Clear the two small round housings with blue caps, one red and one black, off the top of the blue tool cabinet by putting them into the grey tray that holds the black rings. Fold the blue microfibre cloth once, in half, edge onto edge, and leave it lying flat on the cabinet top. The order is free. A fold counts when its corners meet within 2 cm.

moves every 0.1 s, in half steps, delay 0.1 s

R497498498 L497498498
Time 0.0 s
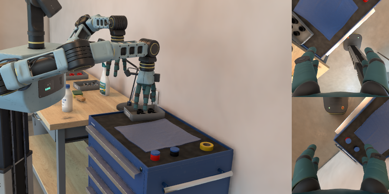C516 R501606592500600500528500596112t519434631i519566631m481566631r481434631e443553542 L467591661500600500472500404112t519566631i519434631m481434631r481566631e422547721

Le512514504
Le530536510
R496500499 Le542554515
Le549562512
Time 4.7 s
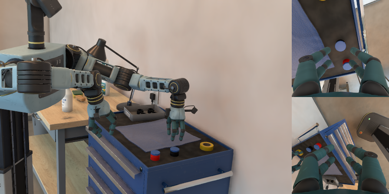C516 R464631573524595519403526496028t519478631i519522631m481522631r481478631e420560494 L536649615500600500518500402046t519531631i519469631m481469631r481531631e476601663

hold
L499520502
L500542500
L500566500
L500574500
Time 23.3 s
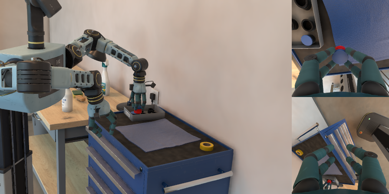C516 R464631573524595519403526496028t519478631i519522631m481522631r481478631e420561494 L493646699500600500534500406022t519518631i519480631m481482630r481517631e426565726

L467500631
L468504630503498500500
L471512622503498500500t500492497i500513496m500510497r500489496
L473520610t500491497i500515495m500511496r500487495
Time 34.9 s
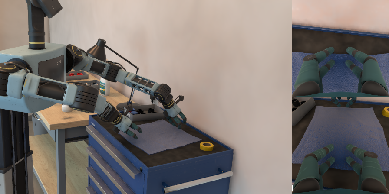C516 R492664650559565548564500423028t519478631i519522631m481522631r481478631e445594554 L549665690546583532557500418029t519522631i519478631m481478631r481521631e456603706

R499518502 L498516499500502500500
R497508500501500498500
hold
hold
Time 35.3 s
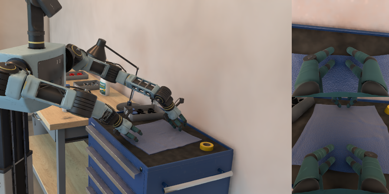C516 R492667650559564549564500423028t519478631i519522631m481522631r481478631e444599556 L549667690546583532556500417029t519522631i519478631m481478631r481521631e456604705

R498502499 Lr500501501
hold
Rt500505500i500494500m500494500r500505500 Lt499496501i500506500m500505500r500496501
Lt499496500r500495500
Rt500505500i500494500r500505500 Lt500495500i500506500m500505500r500495500
Rt500505500i500494500m500494500r500506500 Lt500494500i500506500m500506500r500494500
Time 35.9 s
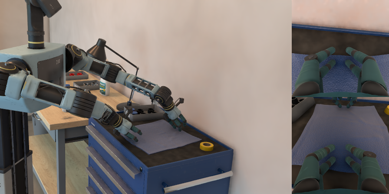C516 R492667650559564549564500423021t519481631i519519631m481520631r481480631e443599556 L549667690546583531556500417022t518520631i519481631m481481631r481520631e456604705

Rt500505500i500494500m500494500r500506500 Li500506500m500505500r500494500
Rt500505500i500494500m500494500r500506500 Lt500495500i500506500m500506500r500494500
Rt500505500i500494500m500494500r500506500 Lt500495500i500506500m500506500r500494500
Rt500505500i500494500m500494500r500506500 Lt500495500i500506500m500506500r500494500
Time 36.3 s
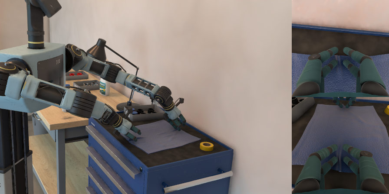C516 R492667650559564549564500423009t519487631i519512631m481514632r481486631e443599556 L549667690546583531556500417010t519514631i519488631m481486631r481514631e456604705

Rt500505500i500494500m500493500r500506500 Lt500495500i500506500m500506500r500494500
Rt500505500i500494500m500493500r500506500 Lt500495500i500506500m500506500r500494500
Rt500505500i500494500m500492499r500507499 Lt500495499i500506499m500507499r500493499
Rt500506499i500494499m500497498r500508498 Lt500494500i500506500m500508499r500492499
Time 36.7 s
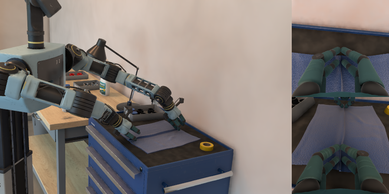C516 R492666650559564549564500423000t519492632i519506632m481511633r481490632e443599556 L549667690546583531556500417000t519508631i519494632m481490632r481511632e456604705

Rt500507499m500497498r500504498 Lt500494500i500506499m500503499r500497499
Rt500510495i500485492m500483492r500516492 Lt500493499m500503498r500497498
Rt500519489i500470481m500468482r500530482 Lt500490495i500516492m500517493r500483493
Rt500528480i500458465m500457468r500542468 Lt500480488i500531480m500532482r500468482
